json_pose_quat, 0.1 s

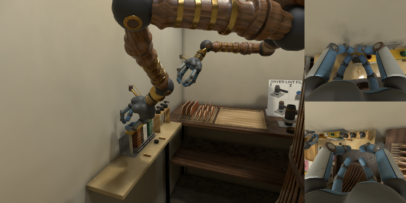R 589 -373 300, 46 42 -79, -58 -53 -62, 42, tips 0 -31 178, 31 0 179, 0 31 179, -31 0 179. L 718 128 179, 72 -6 -69, 43 -75 51, 29, tips 0 23 175, 20 0 174, 4 -26 176, -25 4 176. Base. Camera 201 961 552, 40 -88 -27, -91 -41 -4
{"right": {"position": [0.589, -0.373, 0.300], "rotation": [0.299, -0.865, 0.382, -0.131], "gripper": 0.042, "thumb": [0.000, -0.031, 0.178], "index": [0.031, 0.000, 0.179], "middle": [0.000, 0.031, 0.179], "ring": [-0.031, 0.000, 0.179]}, "left": {"position": [0.718, 0.128, 0.179], "rotation": [0.163, 0.864, 0.317, 0.355], "gripper": 0.029, "thumb": [0.000, 0.023, 0.175], "index": [0.020, 0.000, 0.174], "middle": [0.004, -0.026, 0.176], "ring": [-0.025, 0.004, 0.176]}, "base": [0.000, 0.000, 0.000]}

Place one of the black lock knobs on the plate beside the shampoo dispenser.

{"right": {"position": [0.588, -0.373, 0.300], "rotation": [0.298, -0.865, 0.381, -0.132], "gripper": 0.043, "middle": [0.000, 0.032, 0.179]}, "left": {"position": [0.719, 0.128, 0.179], "rotation": [0.162, 0.866, 0.318, 0.351], "gripper": 0.014, "thumb": [0.000, 0.022, 0.175], "index": [0.019, 0.000, 0.173], "middle": [0.000, -0.019, 0.174], "ring": [-0.018, 0.000, 0.174]}}
